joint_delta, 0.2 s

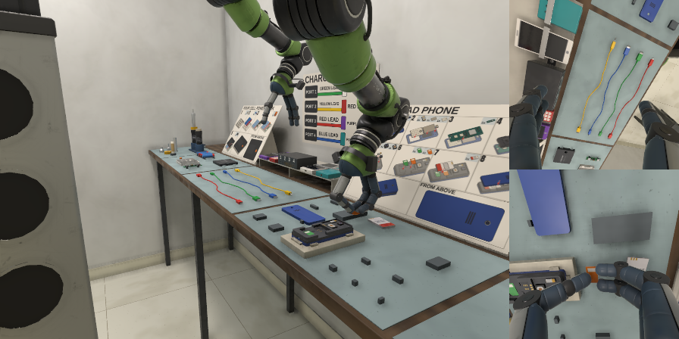R joints -7 20 48 16 -107 22, 471 -140 34, -4 1 -100, 96 -27 -4, 6, tips 0 -12 129, 12 10 130, -12 10 131. L joints 1 58 12 -1 -115 -2, 637 237 218, -10 0 -100, -100 0 10, 126, tips 0 75 145, 12 -74 147, -12 -74 147. Torso joints 817. Base. Camera -132 -477 280, 66 72 -21, 74 -68 -2

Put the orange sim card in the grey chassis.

R494435627501463520494t500503498i500498500m500497499 B500500500
